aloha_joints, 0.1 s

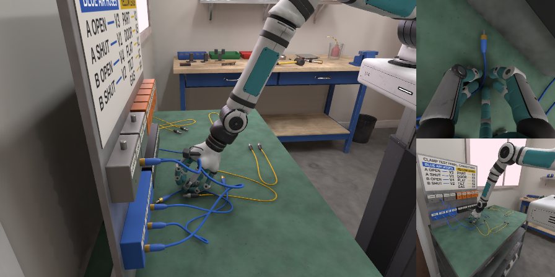R joints -10 66 90 2 -8 106, 729 115 23, 53 9 -84, -10 -98 -17, 31, tips 0 -24 146, 22 -7 147, 14 19 146, -13 18 147, -22 -7 146. Torso joints 850. Base. Camera 662 797 520, 0 -90 -45, -100 -1 1
[-0.171, 1.144, 1.571, 0.034, -0.148, 1.857, 0.19, 0.000, -0.024, 0.146, 0.022, -0.007, 0.147, 0.014, 0.019, 0.146, -0.013, 0.018, 0.147, -0.022, -0.007, 0.146, 0.850, 0.000, 0.000, 0.000]

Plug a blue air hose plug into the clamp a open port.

[-0.171, 1.156, 1.560, 0.036, -0.153, 1.853, 0.14, 0.000, -0.019, 0.146, 0.018, -0.005, 0.147, 0.011, 0.015, 0.146, -0.011, 0.015, 0.147, -0.018, -0.006, 0.147, 0.849, 0.000, 0.000, 0.000]
